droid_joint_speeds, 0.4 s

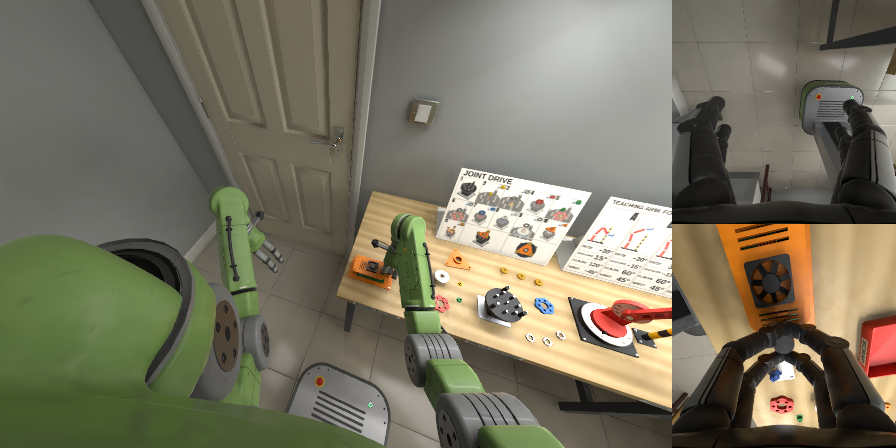R joints -21 20 7 79 129 136 157, 520 -27 57, 0 0 -100, 99 -12 0, 0, tips 19 -3 146, 18 6 146, -18 5 146, -18 -5 146. L joints 36 -40 88 65 61 -149 115, 355 394 165, 0 0 -100, 0 -100 0, 126, tips 18 74 147, 18 -74 147, -18 -74 147, -18 74 147. Torso joints 741. Base. Camera 104 28 801, 58 22 -79, 35 -94 0

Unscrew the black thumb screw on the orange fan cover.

[0.00, -0.03, 0.06, -0.04, 0.00, 0.00, -0.71, 1.00, 0.002, 0.006, -0.008, 0.000, -0.009, -0.012, 0.000, -0.008, -0.013, 0.000, 0.008, -0.013, 0.00, 0.00, 0.00, 0.00, 0.00, 0.00, 0.00, 0.00, 0.000, 0.000, 0.000, 0.000, 0.000, 0.000, 0.000, 0.000, 0.000, 0.000, 0.000, 0.000, 0.000, 0.000, 0.000, 0.000]
